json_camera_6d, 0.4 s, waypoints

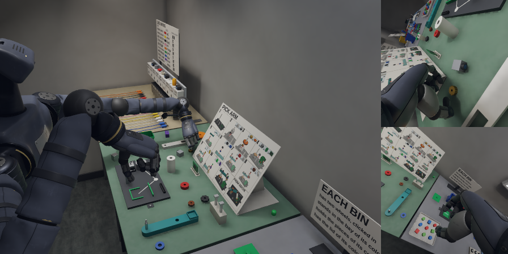R -115 113 693, -1 88 47, 93 -16 33, 23, tips 14 21 124, 15 74 125, 6 43 74, -10 40 66, -21 39 59. L 7 100 1445, 29 84 46, -6 -46 88, 20, tips 16 -22 106, 17 -70 107, 6 -43 73, -10 -40 65, -21 -39 59. Base. Camera 788, 1 -88 -47
{"right": {"position": [-0.115, 0.113, 0.693], "rotation": [-0.370, -0.438, 0.819, 0.929, -0.163, 0.332], "gripper": 0.023, "thumb": [0.014, 0.021, 0.124], "index": [0.015, 0.074, 0.125], "middle": [0.006, 0.043, 0.074], "ring": [-0.010, 0.040, 0.066], "little": [-0.021, 0.039, 0.059]}, "left": {"position": [0.007, 0.100, 1.445], "rotation": [-0.954, 0.287, 0.086, -0.060, -0.464, 0.884], "gripper": 0.020, "thumb": [0.016, -0.022, 0.106], "index": [0.017, -0.070, 0.107], "middle": [0.006, -0.043, 0.073], "ring": [-0.010, -0.040, 0.065], "little": [-0.021, -0.039, 0.059]}, "base": [0.000, 0.000, 0.000]}

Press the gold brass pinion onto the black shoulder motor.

{"right": {"position": [-0.115, 0.113, 0.693], "rotation": [-0.370, -0.438, 0.819, 0.929, -0.163, 0.332], "gripper": 0.023, "thumb": [0.015, 0.021, 0.124], "index": [0.015, 0.073, 0.125], "middle": [0.006, 0.044, 0.073], "ring": [-0.010, 0.040, 0.066], "little": [-0.021, 0.039, 0.059]}, "left": {"position": [0.008, 0.127, 1.459], "rotation": [-0.952, 0.294, 0.089, -0.061, -0.462, 0.885], "gripper": 0.022, "thumb": [0.016, -0.021, 0.106], "index": [0.016, -0.073, 0.108], "middle": [0.006, -0.044, 0.074], "ring": [-0.010, -0.040, 0.065], "little": [-0.021, -0.039, 0.059]}, "base": [0.000, 0.000, 0.000]}
